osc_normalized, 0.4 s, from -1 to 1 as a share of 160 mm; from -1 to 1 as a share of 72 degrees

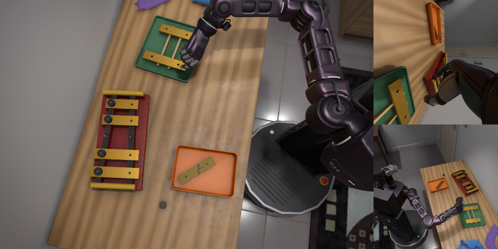R 199 -604 127, 46 -48 -75, 73 69 0, 32, tips 13 9 104, 13 70 105, 5 37 62, -9 34 56, -18 33 50. Base. Camera 479 -281 892, -16 -19 -97, -73 69 -1

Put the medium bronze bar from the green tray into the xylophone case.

[-0.333, -0.455, -0.016, -0.007, -0.006, -0.101, 0.22, 0.000, 0.000, 0.000, 0.000, 0.000, 0.000, 0.000, 0.000, 0.000, 0.000, 0.000, 0.000, 0.000, 0.000, 0.000, 0.000, 0.000, 0.000]
